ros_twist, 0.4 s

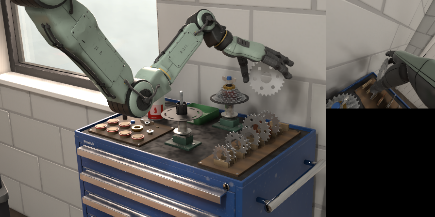R 779 187 194, 34 16 -93, 75 -64 16, 115, tips 25 24 153, 34 167 122, 4 152 145, -20 160 130. Base. Camera -190 -1109 656, 42 85 -33, 89 -46 -5

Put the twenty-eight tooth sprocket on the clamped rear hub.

twist: {linear: {x: -0.068, y: 0.001, z: 0.027}, angular: {x: -0.37, y: 0.07, z: 0.39}}
gripper: {position: 0.102}
thumb: {thumb_x: 0.000, thumb_y: 0.000, thumb_z: 0.000}
index: {index_x: 0.000, index_y: 0.000, index_z: 0.000}
middle: {middle_x: 0.000, middle_y: 0.000, middle_z: 0.000}
ring: {ring_x: 0.000, ring_y: 0.000, ring_z: 0.000}
cmd_vel: {linear: {x: 0.000, y: 0.000}, angular: {z: 0.000}}
